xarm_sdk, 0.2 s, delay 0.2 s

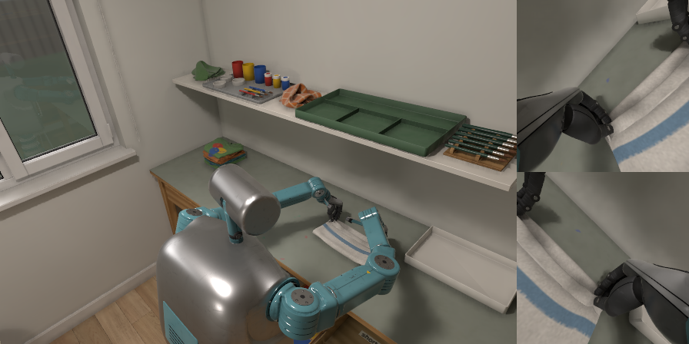R 692 -97 837, -7 0 -100, 100 0 -7, 0, tips 15 42 123, 21 57 125, 4 56 124. L 710 129 838, -8 1 -100, -99 11 8, 0, tips 17 -41 123, 21 -58 125, 4 -54 124. Base. Camera -303 -621 1875, 54 66 -52, 74 -67 -9
right.set_servo_cartesian([692.2, -97.5, 837.1, -175.8, 0.1, 89.9])
right.set_gripper_position(0)
right.move_thumb(14.9, 41.5, 122.7)
right.move_index(21.5, 56.7, 125.2)
right.move_middle(4.1, 56.0, 124.4)
left.set_servo_cartesian([709.5, 129.0, 838.4, 175.2, -0.1, -96.2])
left.set_gripper_position(1)
left.move_thumb(16.9, -40.5, 123.2)
left.move_index(21.4, -57.6, 125.5)
left.move_middle(4.0, -53.6, 123.7)
base.move(0.0, 0.0, 0.0)

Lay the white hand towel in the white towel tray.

right.set_servo_cartesian([706.1, -98.9, 835.6, -181.1, 0.1, 89.9])
right.set_gripper_position(193)
right.move_thumb(15.1, 27.2, 124.3)
right.move_index(20.7, 66.6, 125.1)
right.move_middle(3.9, 67.0, 125.1)
left.set_servo_cartesian([723.8, 129.7, 837.9, 180.7, -0.2, -96.2])
left.set_gripper_position(192)
left.move_thumb(15.4, -27.0, 124.2)
left.move_index(21.4, -66.3, 125.5)
left.move_middle(4.4, -66.7, 125.7)
